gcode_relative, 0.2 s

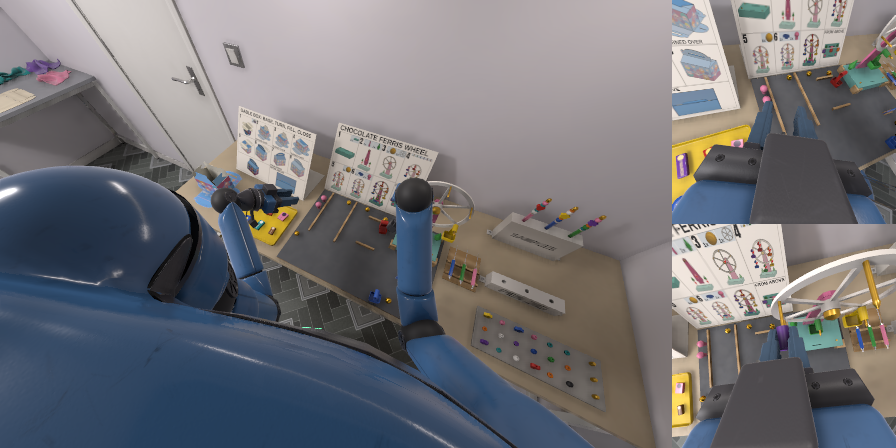R 588 14 290, 65 -2 -76, -2 -100 0, 16. L 483 393 218, 76 -38 -53, -45 -89 0, 33. Base. Camera 93 31 823, 49 24 -84, 44 -90 0

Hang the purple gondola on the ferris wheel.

T1 G91 G1 X10.6 Y0.0 Z-0.3 A0.0 B0.0 C0.0 S10.1
